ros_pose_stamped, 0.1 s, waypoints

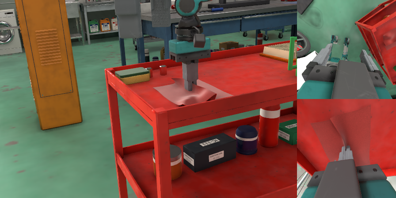R 455 -440 840, 0 0 -100, -73 -68 0, 2. L 403 -74 1047, 0 0 -100, 0 -100 0, 94. Camera 215 338 1094, 40 -85 -33, -91 -40 -7
right_pose: {position: {x: 0.4554, y: -0.4400, z: 0.8402}, orientation: {x: 0.916, y: -0.401, z: 0.000, w: 0.001}}
right_gripper: {position: 0.0022}
left_pose: {position: {x: 0.4029, y: -0.0744, z: 1.0467}, orientation: {x: 1.000, y: 0.001, z: 0.000, w: 0.000}}
left_gripper: {position: 0.0940}

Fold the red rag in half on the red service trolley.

right_pose: {position: {x: 0.4552, y: -0.4401, z: 0.8482}, orientation: {x: 0.916, y: -0.401, z: 0.000, w: -0.004}}
right_gripper: {position: 0.0002}
left_pose: {position: {x: 0.4029, y: -0.0744, z: 1.0466}, orientation: {x: 1.000, y: 0.001, z: 0.000, w: 0.000}}
